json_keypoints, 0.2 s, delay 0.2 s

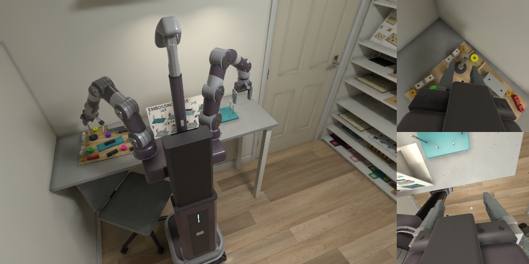R 230 -471 252, 0 0 -100, 0 -100 0, 94. L 512 491 169, 54 35 -77, 54 -84 0, 40. Base. Camera -912 182 1094, 73 -22 -65, -33 -94 -5
{"right": {"points": [230.5, -470.6, 371.7, 230.4, -413.6, 251.7, 230.4, -527.6, 251.7]}, "left": {"points": [447.5, 449.6, 261.0, 528.5, 466.3, 169.0, 495.8, 516.6, 168.9]}, "base": [0.0, 0.0, 0.000]}

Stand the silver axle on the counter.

{"right": {"points": [231.2, -470.1, 371.8, 231.0, -413.1, 251.8, 231.1, -527.1, 251.8]}, "left": {"points": [471.7, 465.0, 262.8, 552.7, 482.3, 171.0, 519.7, 532.4, 170.9]}, "base": [-0.1, -0.1, 0.000]}
